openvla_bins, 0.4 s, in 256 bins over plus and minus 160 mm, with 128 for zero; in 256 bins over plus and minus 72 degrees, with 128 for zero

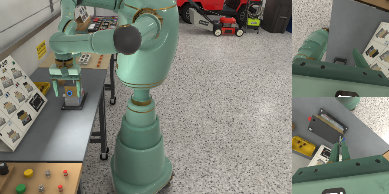R -368 -142 1238, -4 87 49, 76 35 -55, 9. L -321 -16 1023, -4 87 49, -100 -2 -6, 77. Base. Camera 1567, 4 -87 -49

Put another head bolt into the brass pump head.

127 135 132 128 128 128 0 128 128 128 128 128 128 178 128 128 128
